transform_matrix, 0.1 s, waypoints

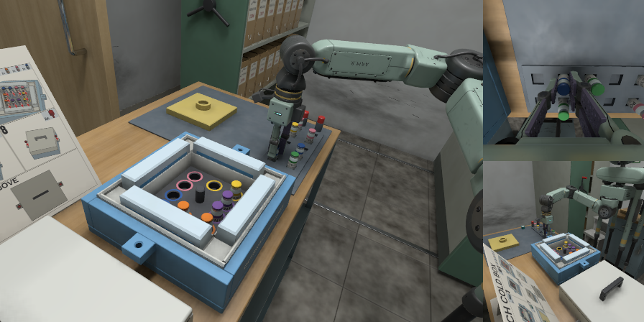R 663 -181 847, 0 0 -100, 0 -100 0, 20. Base. Camera 488 452 1260, 31 -75 -58, -87 -47 13
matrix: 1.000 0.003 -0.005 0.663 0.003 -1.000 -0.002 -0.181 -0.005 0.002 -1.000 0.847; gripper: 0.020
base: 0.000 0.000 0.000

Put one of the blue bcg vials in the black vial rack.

matrix: 1.000 -0.005 0.003 0.663 -0.005 -1.000 0.004 -0.181 0.003 -0.004 -1.000 0.849; gripper: 0.014
base: 0.001 0.000 0.000
